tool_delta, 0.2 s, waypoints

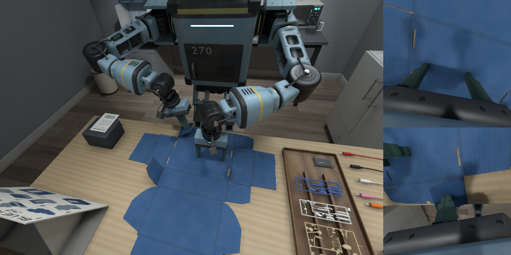R -61 556 585, 33 94 -9, -90 35 26, 0. L 37 587 439, 0 100 0, -97 0 24, 84. Base. Camera 602, -5 70 72, 100 7 0

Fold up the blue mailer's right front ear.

R510506437481500500500 L499499510500500499501 B500500500
